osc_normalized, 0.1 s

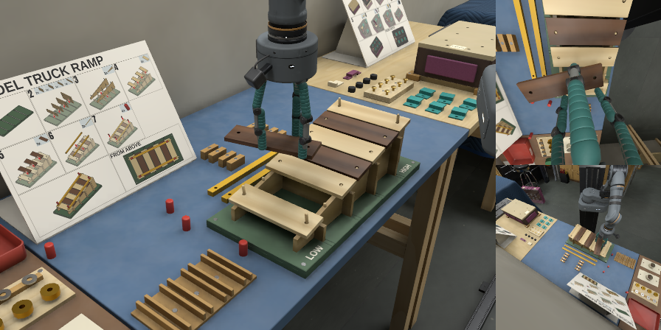R 483 163 150, -2 -7 -100, -92 -39 4, 75. Base. Camera 282 962 572, 28 -82 -50, -94 -33 0

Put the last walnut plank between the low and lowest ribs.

[-0.063, 0.056, -0.087, -0.041, 0.008, -0.080, -0.03, 0.000, 0.000, 0.000]
